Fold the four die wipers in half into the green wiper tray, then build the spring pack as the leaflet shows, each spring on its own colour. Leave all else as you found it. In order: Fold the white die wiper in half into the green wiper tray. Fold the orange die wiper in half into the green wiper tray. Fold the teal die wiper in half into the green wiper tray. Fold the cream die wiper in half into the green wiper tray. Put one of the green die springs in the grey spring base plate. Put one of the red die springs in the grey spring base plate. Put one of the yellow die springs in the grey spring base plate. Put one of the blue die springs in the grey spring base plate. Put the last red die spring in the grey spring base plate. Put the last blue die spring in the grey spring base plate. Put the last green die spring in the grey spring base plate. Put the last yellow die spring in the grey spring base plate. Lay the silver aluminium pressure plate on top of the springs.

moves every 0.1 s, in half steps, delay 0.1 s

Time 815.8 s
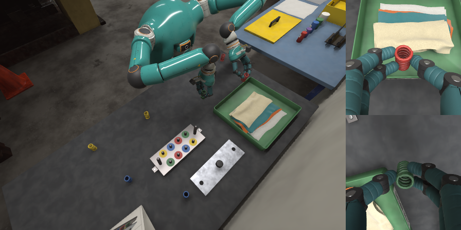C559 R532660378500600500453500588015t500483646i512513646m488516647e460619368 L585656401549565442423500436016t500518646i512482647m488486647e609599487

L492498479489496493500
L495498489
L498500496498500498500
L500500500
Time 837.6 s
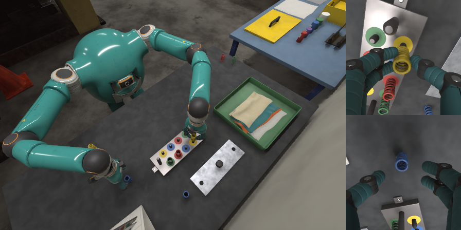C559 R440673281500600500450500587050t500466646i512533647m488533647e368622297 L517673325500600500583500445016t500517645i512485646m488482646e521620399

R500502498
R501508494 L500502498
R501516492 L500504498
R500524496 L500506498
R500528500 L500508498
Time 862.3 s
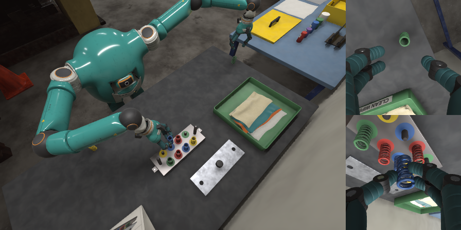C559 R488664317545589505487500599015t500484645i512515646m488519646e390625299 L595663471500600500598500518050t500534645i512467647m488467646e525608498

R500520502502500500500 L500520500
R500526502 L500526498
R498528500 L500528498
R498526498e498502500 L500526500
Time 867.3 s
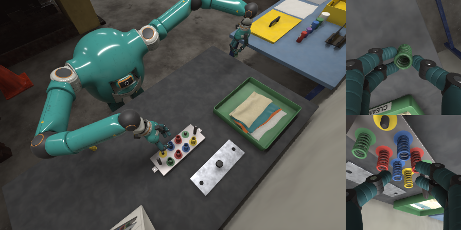C559 R485662318544589505487501599032t500475645i512524646m488525647e387624298 L593666467501600500598499518016t500519645i512483647m488488646e525608499

R445474502497492512500e468468498 L469466458500520500500i500505498
R427484502496492514500e452476496 L462476447500524500500
R413486502496492514500 L453480438500526502500i500505498
R403488503496492514500 L446482427500526502500
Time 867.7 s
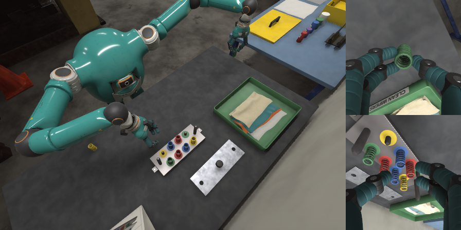C559 R469658318536593505481502598032t500475645i512524646m488525647e377619298 L585659456501600500600499500016t500519645i512484646m488488646e524607499

R399492502496492514500t500495500i500505500m500504500 L441486419500524500500
R403496503496490514500t500491500i500509500m500508500 L439488416500524500500
R407498503496490514500m500508500 L438490414500526502500
R411498502496492514500 L441492415500526502500
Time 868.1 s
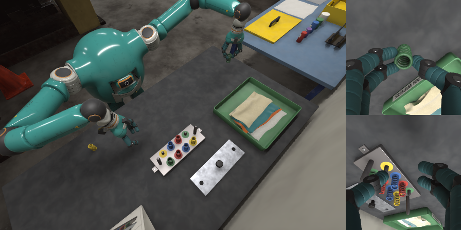C559 R447656319527596504474503597046t500468645i512531646m488531647e361616299 L571657437501600500598499481016t500519645i512484646m488488646e526607497

R409500501496492514500 L443494417500526502500
R407500501499492512500 L445496423500526500500
R407500501499494512500 L446496427500526500500
R407500499499494512500 L446496427500526502500e523504454
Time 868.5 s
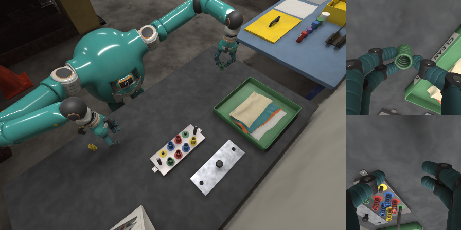C559 R424656319517599502468503595050t500466645i512533646m488533647e344613304 L558655418501600501592500460016t500519645i512484646m488488646e531609489

R410502496499492512500 L447498423500526502500
R412502496499492512500 L449498422498528500500
R415502500499492512500 L451500422500528500500
R421502503497492512500 L452498424500528500500
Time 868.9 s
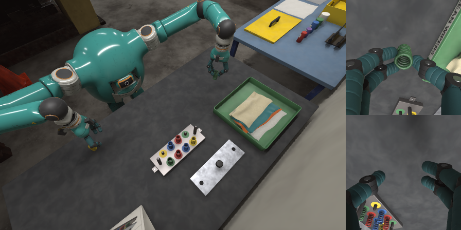C559 R407657319509600502463502593050t500466645i512533646m488533647e328608314 L548655403501600500583500444016t500519645i512484646m488488646e537611476

R427502502497494512500 L450498424500528502500
R437508503499494512500 L450496426498528502500
R447516502499494510500 L454496428498526500500
R462524502499496506500 L454498426500526500500e505500422
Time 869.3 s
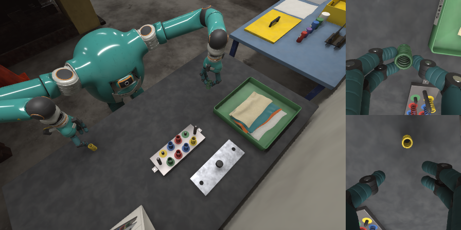C559 R393659319501600500458500591050t500466645i512533646m488533647e318605324 L537654387500600500569500428016t500519645i512484646m488488646e540613460

R476528499500498502500 L452500424500528500500
R488524499 L452500424500528500500
R496520500 L452502424500528500500
R500522500 L454502424498526500500
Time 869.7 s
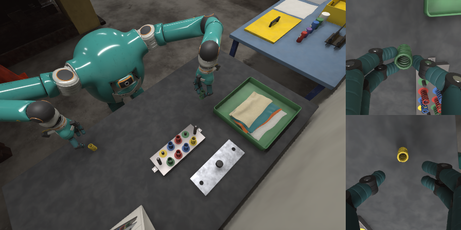C559 R389665319501600500457500591050t500466645i512533646m488533647e315604328 L525655368500600500550500413016t500519645i512484646m488488646e540613441

R500528500 L453502422498526500500
R500530502 L451500416500526500500
R500528500 L452502412500524500500
R500522500500500500500 L454506414498524500500
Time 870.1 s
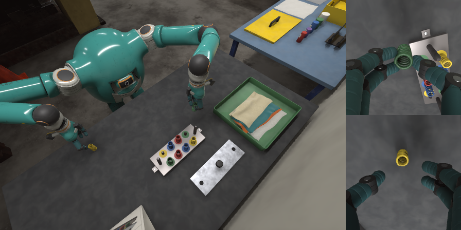C559 R389670319500600500457500591050t500466645i512533646m488533647e315604327 L516655351500600501535500406016t500519645i512484646m488488646e534614421

R498516500 L457510422498524500500t500493498i500507498
R500508500 L467514438498520500500
L477516453500514500500t500493497m500503499
L486526468500508500500t500493497i500508497
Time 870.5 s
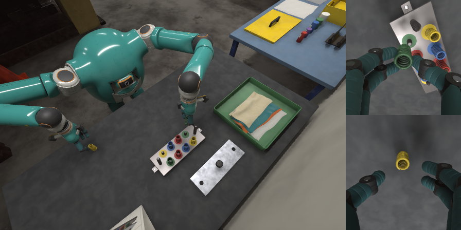C559 R389672319500600500457500590050t500466645i512533646m488533647e315604327 L509658337500600501520500402015t500518645i512484646m488488646e527616408

L492532479498504500500t500495498i500506498m500501500
L497528490
L498520498
L500524502m500502499
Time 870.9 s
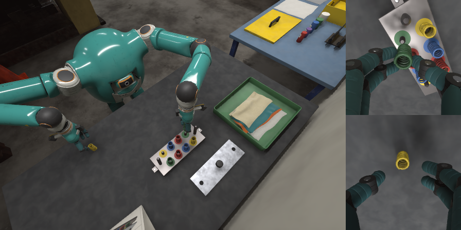C559 R389672319500600500457500590050t500466645i512533646m488533647e315604327 L507664334500600500518500402016t500518645i512484646m488488647e526619406

L500530500e502504500
Re498506496 L500532500e504508498
L500528500
L502526500
